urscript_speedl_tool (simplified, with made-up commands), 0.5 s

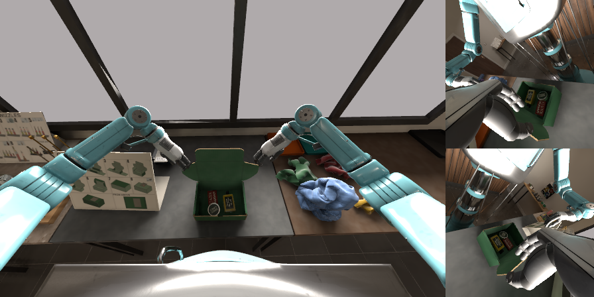R 175 484 357, -2 99 10, -94 2 -33, 37, tips 15 21 124, 21 73 125, 4 73 125. L -175 485 338, 3 99 11, -89 -2 45, 37, tips 15 -21 124, 21 -73 126, 5 -73 126. Base. Head 0 49. Camera 1599, 0 75 66, 100 0 0

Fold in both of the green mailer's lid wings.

right: speedl(in_tool([-0.024, 0.016, 0.021, -0.01, -0.15, -0.66]), a=5)
right: rq_move(155)
right: set_thumb([0.000, 0.000, 0.000])
right: set_index([0.000, 0.000, 0.000])
right: set_middle([0.000, 0.000, 0.000])
left: speedl(in_tool([-0.025, 0.013, 0.023, -0.01, -0.13, 0.56]), a=5)
left: rq_move(157)
left: set_thumb([0.000, 0.000, 0.000])
left: set_index([0.000, 0.000, 0.000])
left: set_middle([0.000, 0.000, 0.000])
set_base([0.000, 0.000, 0.000])
set_head([0.00, 0.00])
